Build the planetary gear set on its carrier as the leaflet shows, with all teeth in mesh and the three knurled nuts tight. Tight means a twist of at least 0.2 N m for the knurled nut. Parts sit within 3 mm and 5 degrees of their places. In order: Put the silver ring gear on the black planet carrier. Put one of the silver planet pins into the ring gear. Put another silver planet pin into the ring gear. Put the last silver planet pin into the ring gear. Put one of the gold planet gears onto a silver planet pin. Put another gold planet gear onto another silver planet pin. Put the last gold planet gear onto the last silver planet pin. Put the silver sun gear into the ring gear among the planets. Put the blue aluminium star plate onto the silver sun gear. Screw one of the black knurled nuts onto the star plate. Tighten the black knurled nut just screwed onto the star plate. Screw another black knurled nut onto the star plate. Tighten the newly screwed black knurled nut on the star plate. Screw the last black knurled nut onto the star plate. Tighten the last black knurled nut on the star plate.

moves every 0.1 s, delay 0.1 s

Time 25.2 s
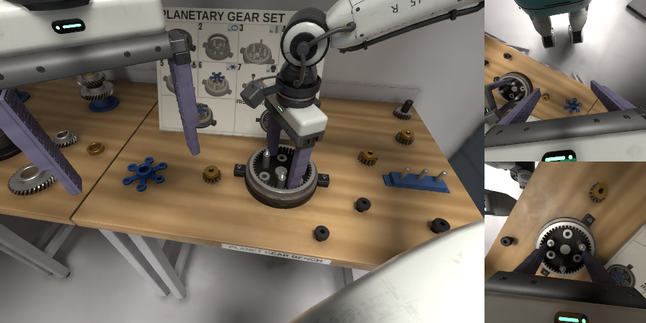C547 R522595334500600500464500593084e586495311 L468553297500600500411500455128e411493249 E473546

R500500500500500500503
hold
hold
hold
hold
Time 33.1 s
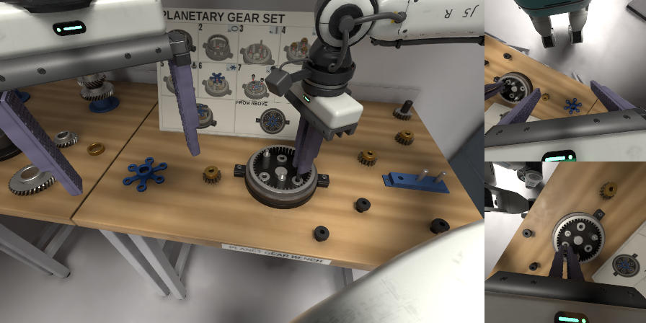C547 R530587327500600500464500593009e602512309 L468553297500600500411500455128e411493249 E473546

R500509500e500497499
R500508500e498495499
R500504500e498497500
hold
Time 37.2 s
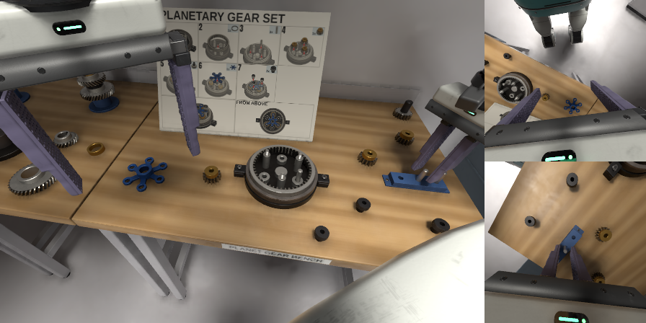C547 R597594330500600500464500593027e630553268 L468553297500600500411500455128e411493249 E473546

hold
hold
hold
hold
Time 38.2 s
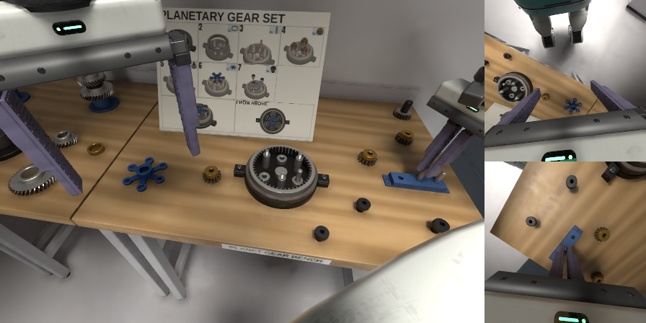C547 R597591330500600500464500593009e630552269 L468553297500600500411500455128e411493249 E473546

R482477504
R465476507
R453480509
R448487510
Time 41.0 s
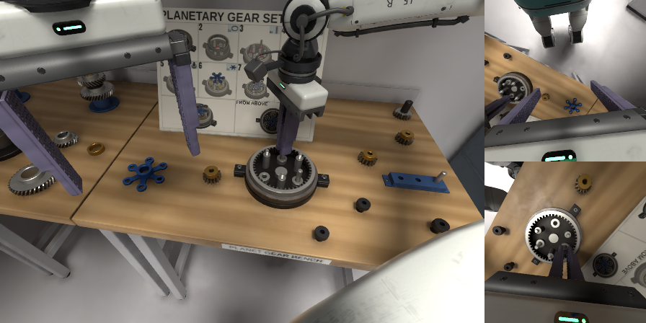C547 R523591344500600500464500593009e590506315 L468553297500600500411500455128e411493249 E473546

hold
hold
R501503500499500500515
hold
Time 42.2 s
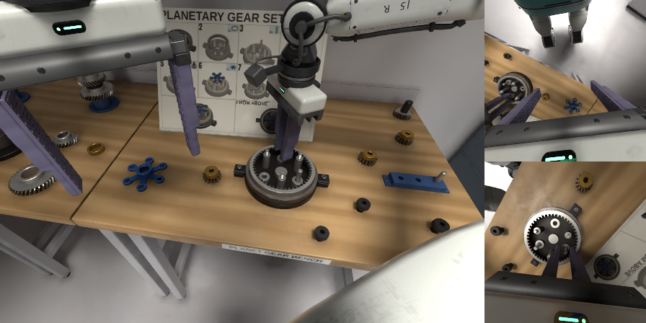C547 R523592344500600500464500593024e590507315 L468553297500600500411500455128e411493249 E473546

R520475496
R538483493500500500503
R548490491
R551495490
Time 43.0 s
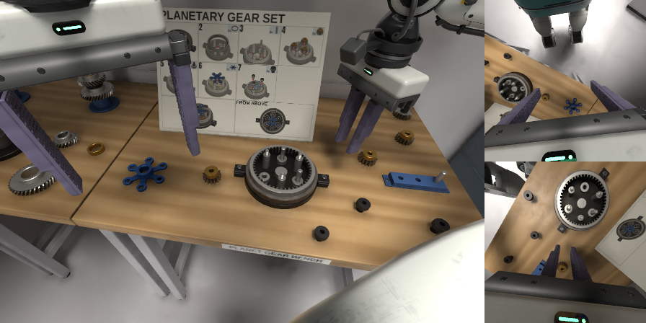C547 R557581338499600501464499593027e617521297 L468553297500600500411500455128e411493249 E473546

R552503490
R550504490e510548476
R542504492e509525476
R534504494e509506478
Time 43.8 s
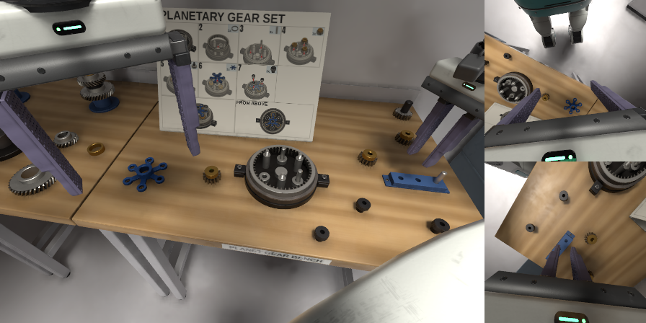C547 R593584331499600500464499593027e629548275 L468553297500600500411500455128e411493249 E473546

R535509493
R523508496
R510504498
R502501500
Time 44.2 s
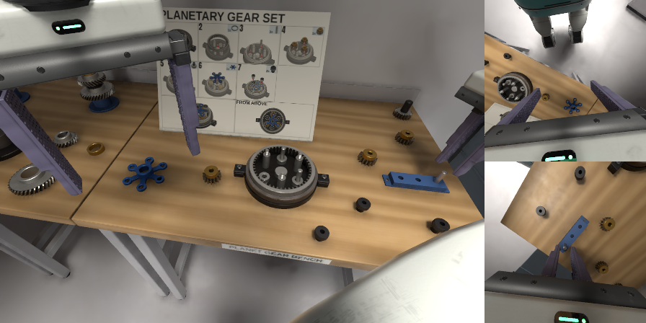C547 R606587329499600500464499593027e631551265 L468553297500600500411500455128e411493249 E473546

hold
R500500500
R500503500
R500510500
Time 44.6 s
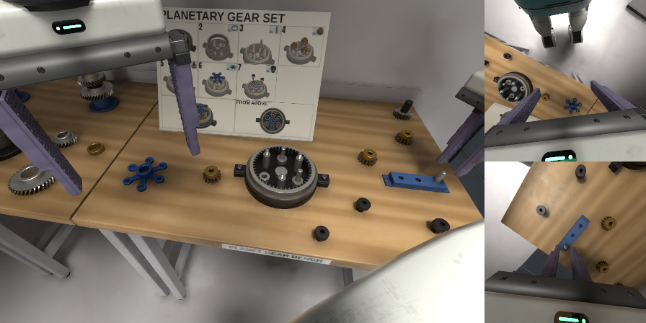C547 R606587329500600500464500593027e631551265 L468553297500600500411500455128e411493249 E473546

R500514500
R499514500
R499511500
R500506500
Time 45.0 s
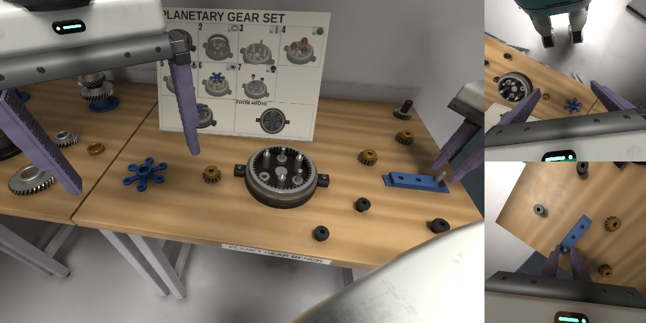C547 R606593329500600500464500593027e631552263 L468553297500600500411500455128e411493249 E473546

hold
R500500500
R500500500500500500473
hold
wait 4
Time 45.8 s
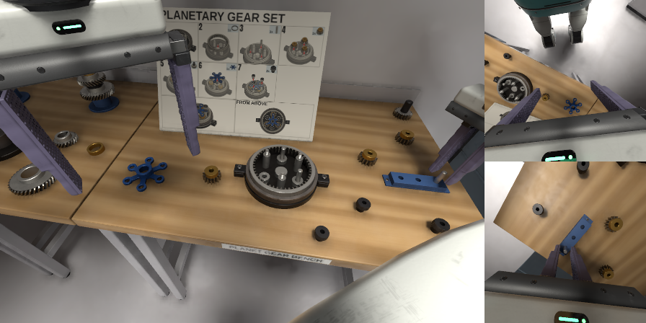C547 R606594329500600500464500593027e631553263 L468553297500600500411500455128e411493249 E473546

hold
hold
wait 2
R500494501
R500488501
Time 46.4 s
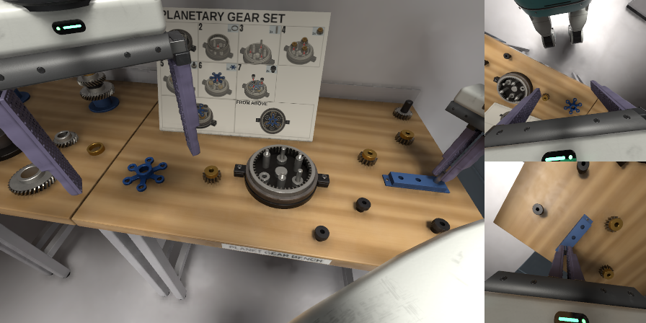C547 R606594329500600500464500593009e631553263 L468553297500600500411500455128e411493249 E473546

R500484500
R497483500
R481481500e500488512
R463480501e499481520
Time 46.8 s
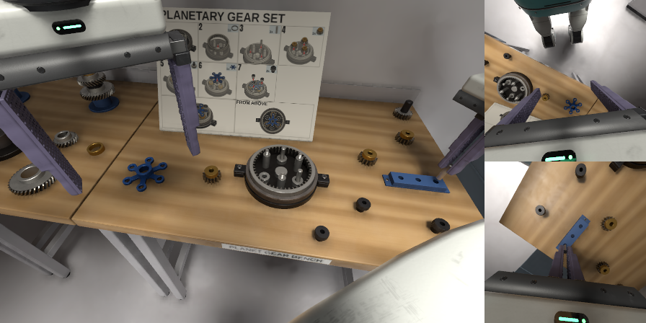C547 R606587329500600500464499593009e631552265 L468553297500600500411500455128e411493249 E473546

R452484501e496484527
R449488501e493489530
R449491501e491487531
R449492501
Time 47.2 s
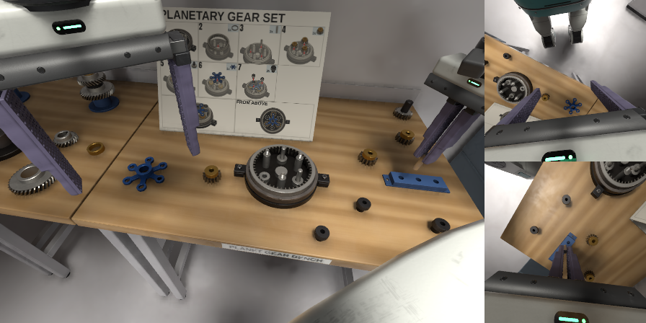C547 R587580329501600500464500593009e629545276 L468553297500600500411500455128e411493249 E473546

R448494501
R448494501
R448495501
R447496501e476465530
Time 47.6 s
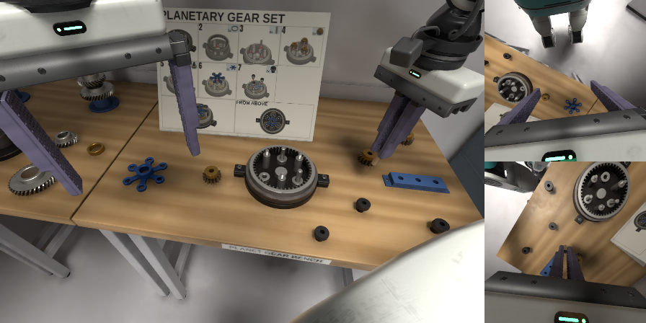C547 R564577329501600500464500593009e623534291 L468553297500600500411500455128e411493249 E473546

R447497501e472462528
R448498502e468461525
R448500502
R448501502
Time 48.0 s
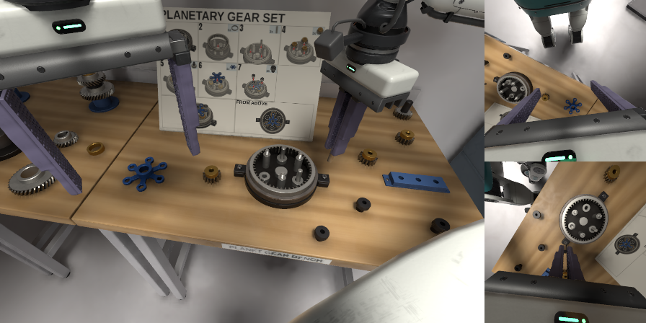C547 R541576330501600500464500593009e610517304 L468553297500600500411500455128e411493249 E473546

R448505501
R450509501
R461513502e465484513
R475515502e477491508
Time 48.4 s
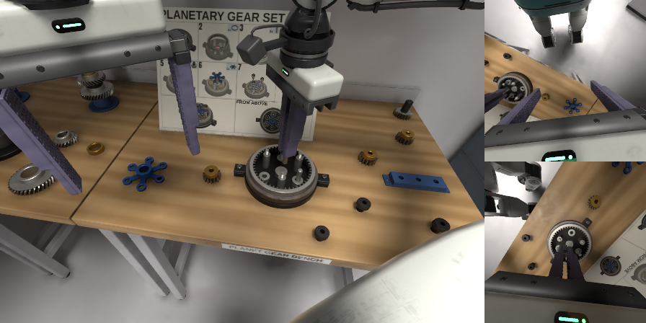C547 R519578330501600500464501593009e591505313 L468553297500600500411500455128e411493249 E473546

R488511501
hold
hold
hold
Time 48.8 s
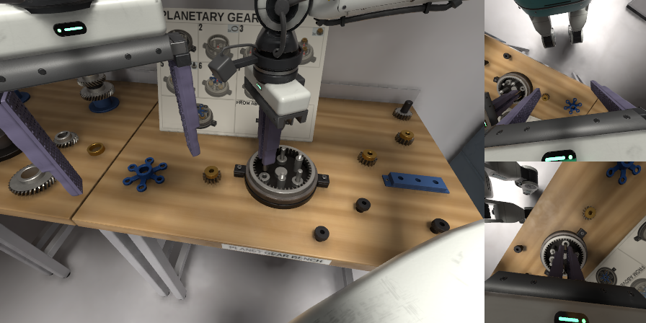C547 R512583330500600500464500593009e585503316 L468553297500600500411500455128e411493249 E473546

R500504501
R500508501
R500511500
R500512500
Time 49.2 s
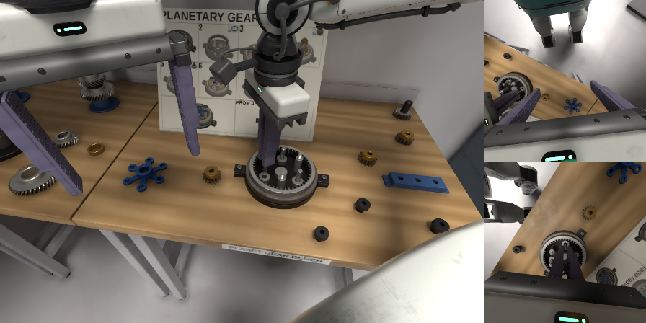C547 R512584330500600500464500593009e585504316 L468553297500600500411500455128e411493249 E473546

R500512500
R500510500
R500508500
R500507500
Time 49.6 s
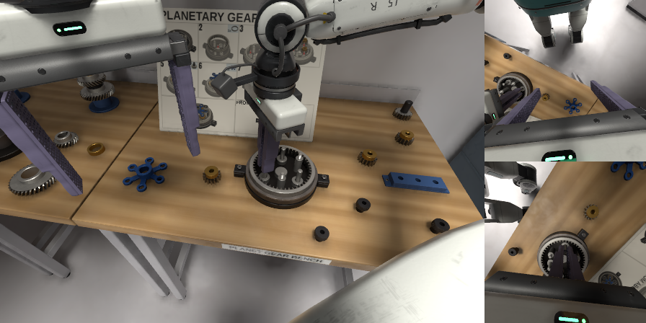C547 R512589330500600500464500593009e584505317 L468553297500600500411500455128e411493249 E473546

R500505500
hold
R500500500
hold
R500500500500500500515
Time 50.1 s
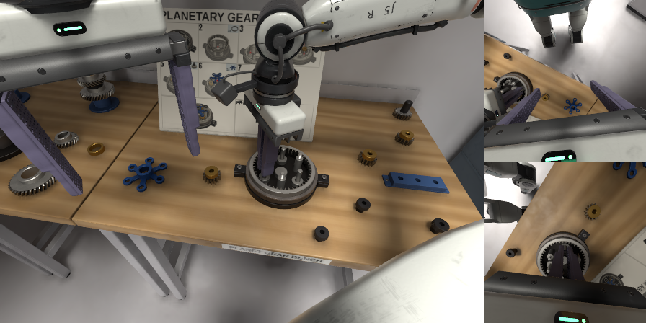C547 R512591330500600500464500593009e584506317 L468553297500600500411500455128e411493249 E473546

hold
hold
hold
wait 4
R500488500
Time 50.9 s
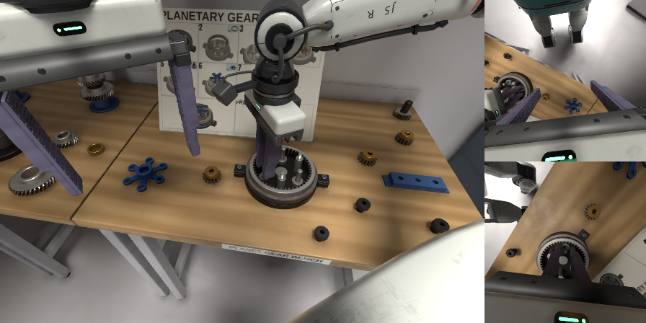C547 R512591330500600500464500593024e584506317 L468553297500600500411500455128e411493249 E473546

R503476501
R518475505e520500490
R535481509500500500522e533508486
R545489512e538514484
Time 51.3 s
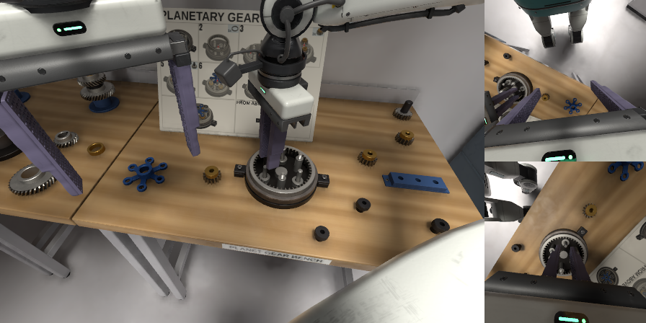C547 R516583331500600501464499593024e588504315 L468553297500600500411500455128e411493249 E473546

R547495513e537518483
R548499514e535521482
R548501514e531523482
R549504513
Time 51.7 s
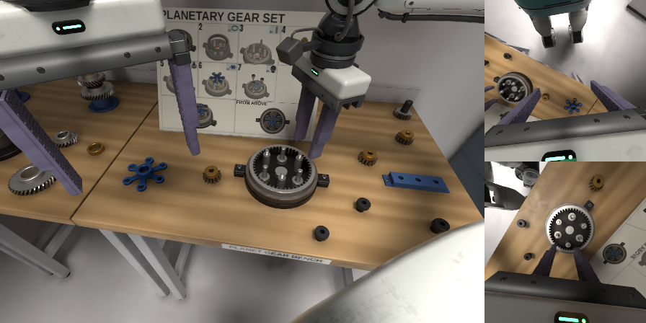C547 R536580337499600500464499593046e605512307 L468553297500600500411500455128e411493249 E473546

R549505513
R548507514
R547510514
R547514513
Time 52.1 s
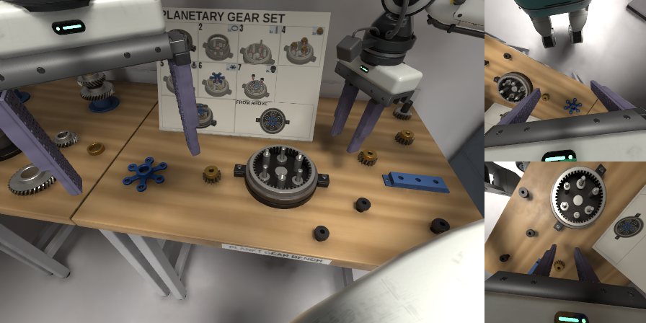C547 R557582343499600500464499593046e617524298 L468553297500600500411500455128e411493249 E473546

R544516512
R532519509
R520519506
R510512504
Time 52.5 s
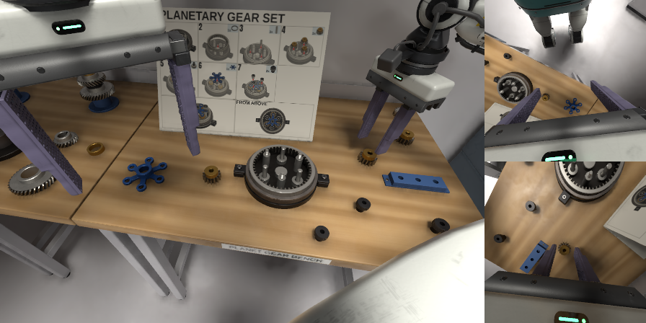C547 R574589347499600500464499593046e623534291 L468553297500600500411500455128e411493249 E473546

hold
hold
hold
hold
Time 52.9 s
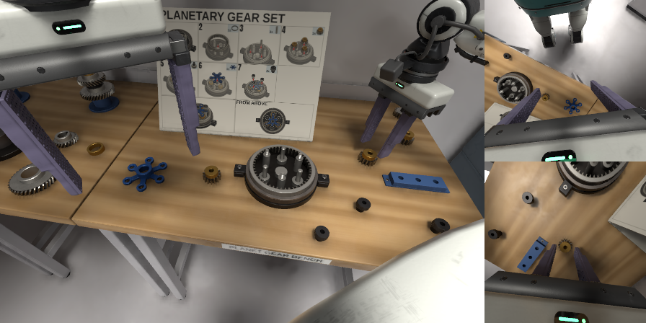C547 R577592348500600500464500593046e624536290 L468553297500600500411500455128e411493249 E473546

R500506500
R500512499
R500513499
R500511500
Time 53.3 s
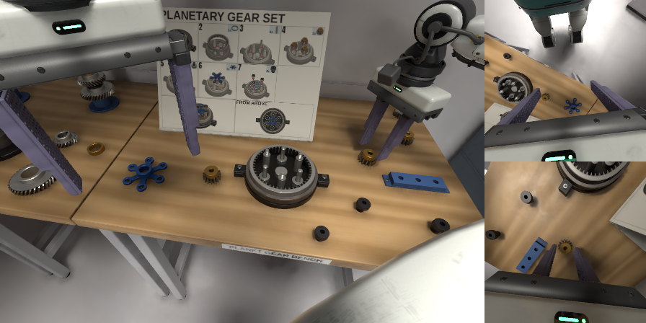C547 R577595348500600500464500593046e624536290 L468553297500600500411500455128e411493249 E473546

R499507500
hold
R500500500
R500500500500500500460
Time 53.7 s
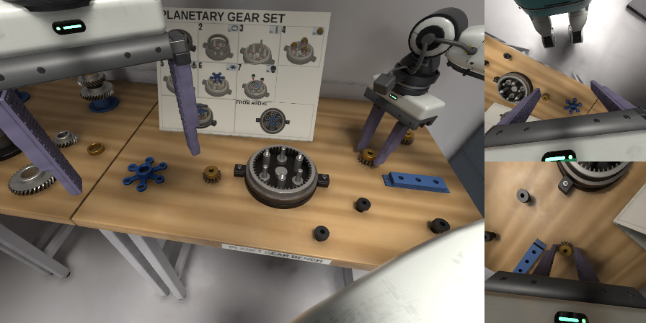C547 R577598348500600500464500593046e624537290 L468553297500600500411500455128e411493249 E473546

R500500500500500500460
R500500500500500500460
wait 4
R500500500500500500465
hold
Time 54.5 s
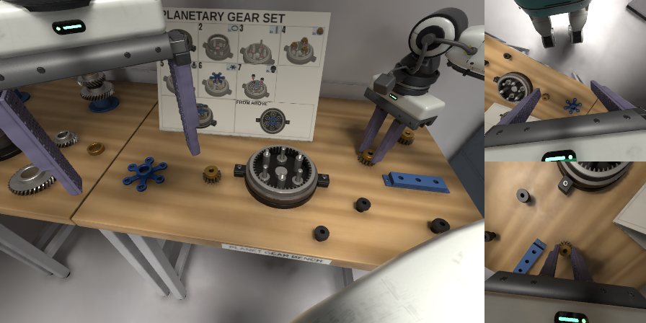C547 R577598348500600500464500593030e624537290 L468553297500600500411500455128e411493249 E473546

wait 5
R497487499
R491475496500501500500
R478470491
R465472485500501500500
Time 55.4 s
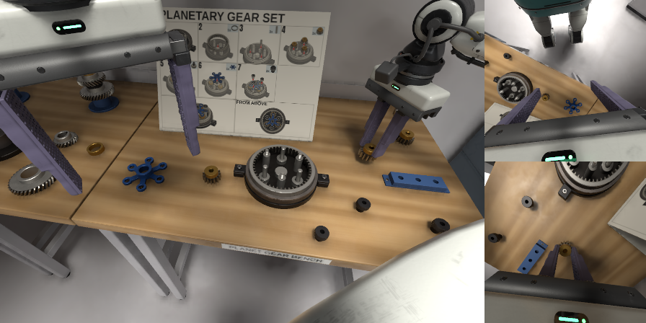C547 R574591347500600500465500594030e623535291 L468553297500600500411500455128e411493249 E473546

R458478481500501500500
R455483480499502500500e487477516
R454488480e483476518
R453492479499501501500
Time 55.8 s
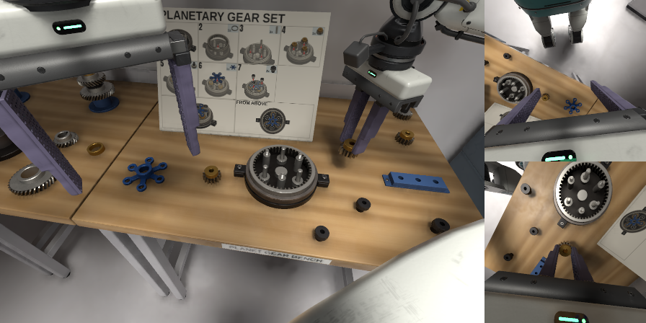C547 R555582339501600500467500594030e618525297 L468553297500600500411500455128e411493249 E473546

R452494479500501501500
R454497480500502501500
R462502483
R472505488
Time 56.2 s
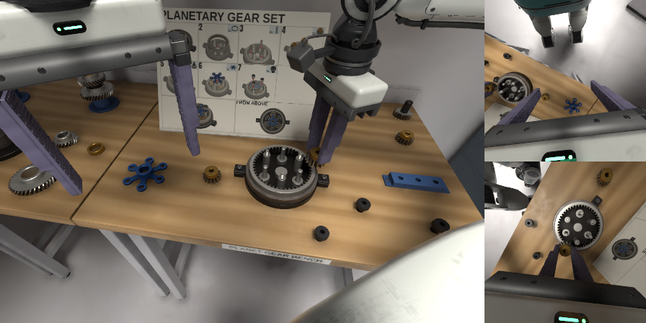C547 R535580330501600500469500595030e608512305 L468553297500600500411500455128e411493249 E473546

R485503494500501501500
R495501498
hold
hold
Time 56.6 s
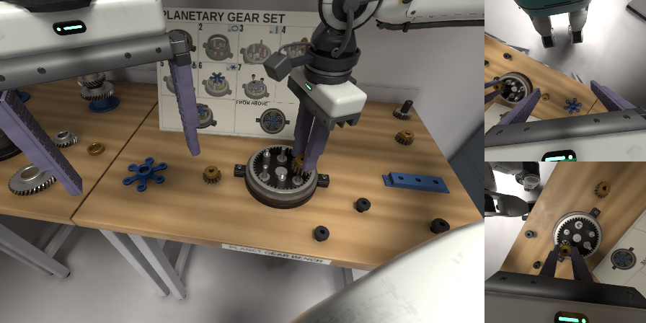C547 R530582327500600500470500595030e602508308 L468553297500600500411500455128e411493249 E473546

R500501500500498500500
R500504500500497500500
R500508500500498500500
R500510500e500507503
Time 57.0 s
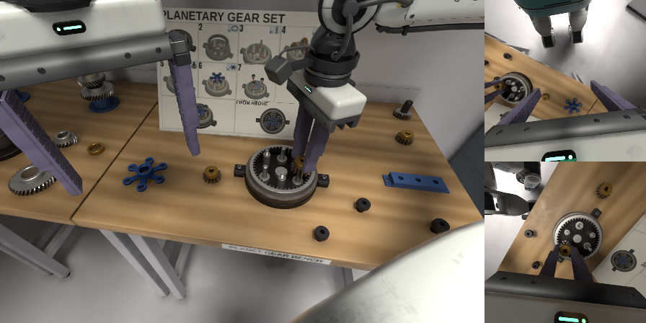C547 R530583327500600500467500594030e602509308 L468553297500600500411500455128e411493249 E473546

R500510501
R500510500
R500509500
R500509500
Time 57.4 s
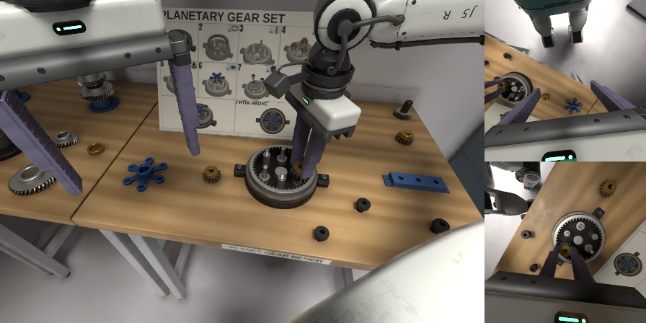C547 R530588327500600500467500594030e602511309 L468553297500600500411500455128e411493249 E473546

R500509500
R500508500
R500505500
hold
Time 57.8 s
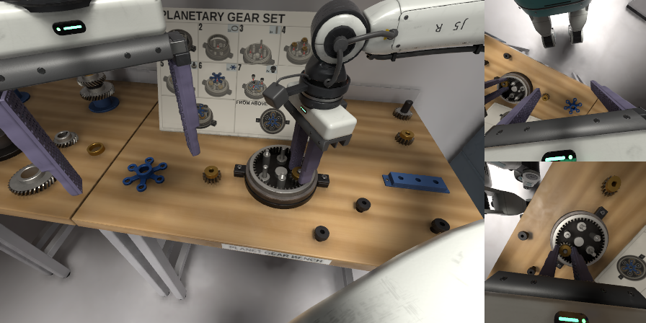C547 R530592327500600500467500594031e602512310 L468553297500600500411500455128e411493249 E473546

hold
R500501500500500500510
R500501500500500500508
hold
hold
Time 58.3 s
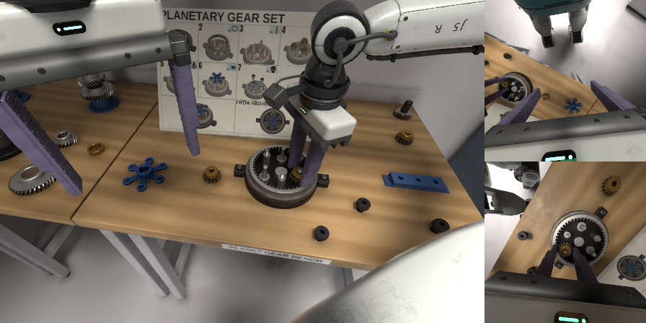C547 R530592328500600500467500594040e602512310 L468553297500600500411500455128e411493249 E473546

hold
hold
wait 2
R500486500
R504474502
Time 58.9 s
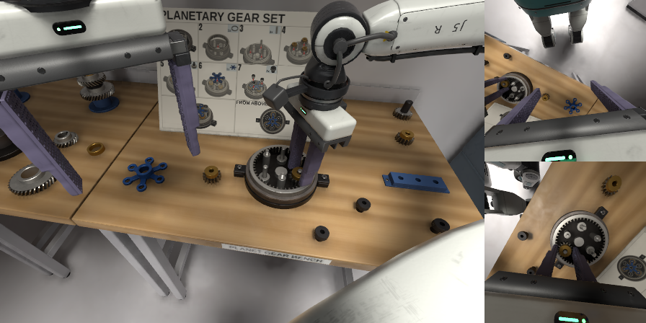C547 R530592327500600500467500594038e602512310 L468553297500600500411500455128e411493249 E473546

R520475510
R538484519500500500508
R547493523
R549498524e524528483
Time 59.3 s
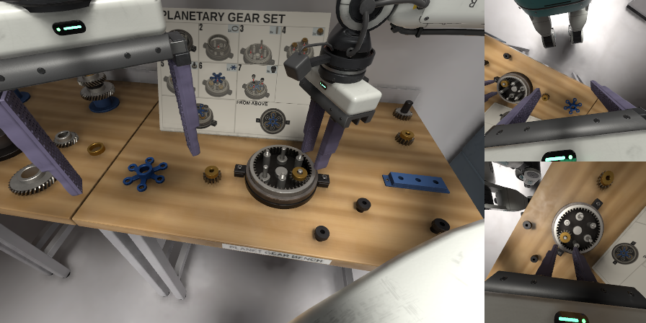C547 R538582332500600501467499594038e609514304 L468553297500600500411500455128e411493249 E473546

R549501524
R549503524
R549504525
R549505525
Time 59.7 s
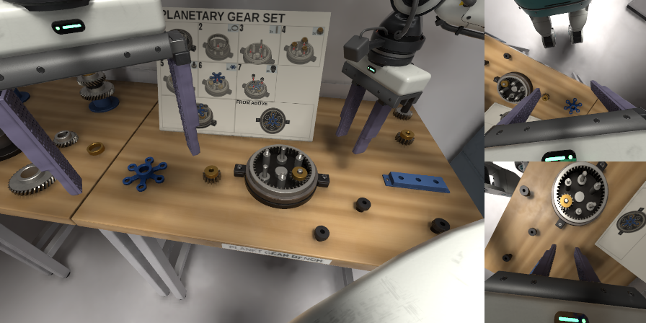C547 R559582342499600500467499594046e619526296 L468553297500600500411500455128e411493249 E473546

R549506525
R549506524
R549507524
R549508525
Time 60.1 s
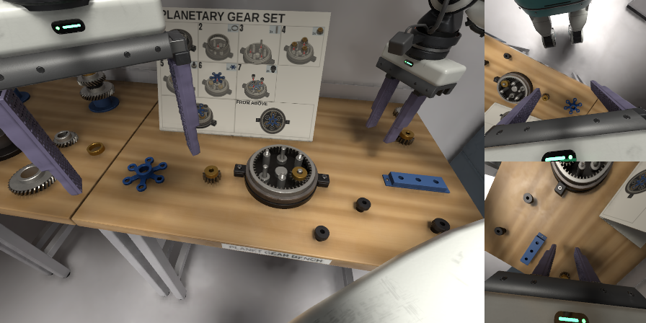C547 R581584353499600500467500594046e622533292 L468553297500600500411500455128e411493249 E473546

R548511525
R546512524
R538513519
R527513514
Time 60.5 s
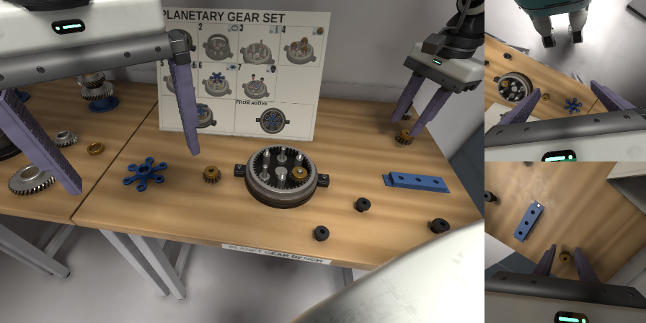C547 R601588363499600500467500594046e622533292 L468553297500600500411500455128e411493249 E473546

R514509508
hold
hold
hold
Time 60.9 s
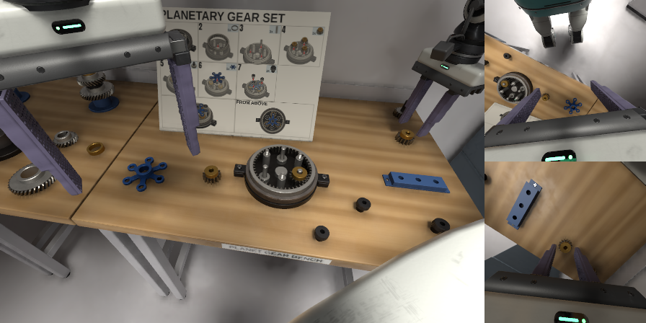C547 R608592367500600500467500594046e622532293 L468553297500600500411500455128e411493249 E473546

R501506500
R501512500
R501514500
R500511501
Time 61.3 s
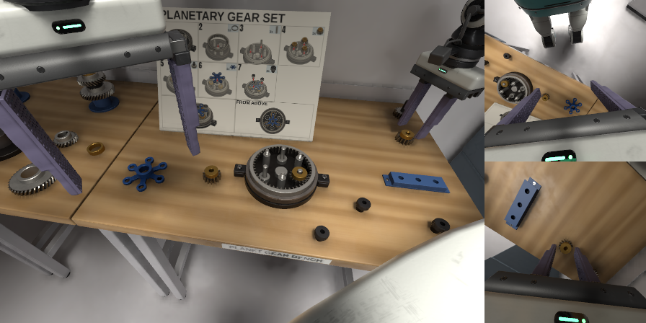C547 R609594367500600500467500594046e622532293 L468553297500600500411500455128e411493249 E473546

R500506501
R500502500
hold
R500500500500500500460
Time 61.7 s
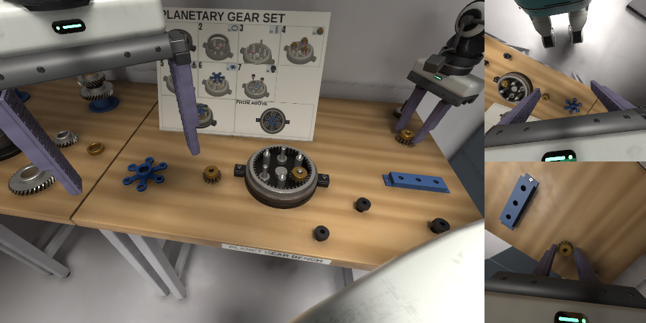C547 R609598367500600501467500594046e622533293 L468553297500600500411500455128e411493249 E473546

R500500500500500500460
R500500500500500500460
R500500500500500500460
R500500500500500500490
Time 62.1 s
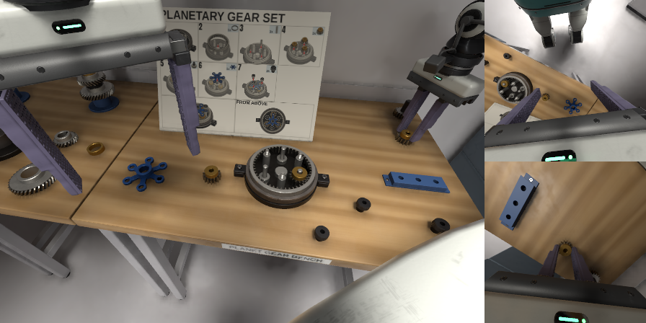C547 R609598367500600501467499594030e622533293 L468553297500600500411500455128e411493249 E473546

R500500500500500500490
R500500500500500500490
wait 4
R494488499
R487477497
R473474493
